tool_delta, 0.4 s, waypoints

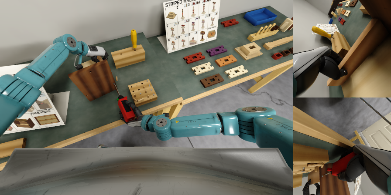R -96 558 251, -54 1 84, -58 72 -38, 35, tips 2 22 122, 21 69 125, 6 76 126. L -259 547 527, -14 96 25, -85 1 -52, 11, tips 12 -35 124, 21 -60 125, 6 -61 125. Base. Head 0 62. Camera 1409, 0 88 47, 100 0 0

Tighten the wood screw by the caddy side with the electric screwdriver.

R499495516501500501485t516535489i499479493m499484496 L511499503500502502489t510457474i499530484m499517492 B500500500
